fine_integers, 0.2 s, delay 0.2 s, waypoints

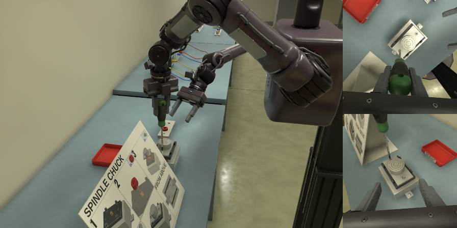R 443 -98 165, 37 70 -61, 88 -47 0, 70. L 485 39 249, 0 0 -100, -78 -62 0, 31. Base. Camera 240 1005 741, 19 -87 -45, -98 -21 0
44321,-9843,16457,-21225,-12753,-10420,7007,48476,3939,24933,-28251,13684,15,3134,0,0,0

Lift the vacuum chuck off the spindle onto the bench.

44359,-9846,16459,-21223,-12750,-10421,7007,48371,3873,24990,-24537,19563,34,0,-34,-8,-7
